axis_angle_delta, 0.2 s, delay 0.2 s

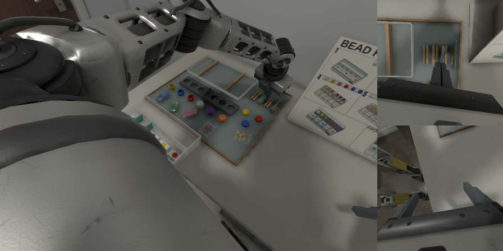R 351 -111 943, -4 50 -86, 100 8 0, 110. L 640 254 879, 36 5 -93, -5 -100 -7, 1. Base. Head 50 53. Camera 88 57 1343, 39 46 -80, 77 -64 0

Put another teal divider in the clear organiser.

right position: 0.0 0.0 0.0
left position: -8.9 2.8 0.6; rotation: 0.24 0.29 -0.93 36.3; gripper: 0.0
base: 0.0 0.0 0.0
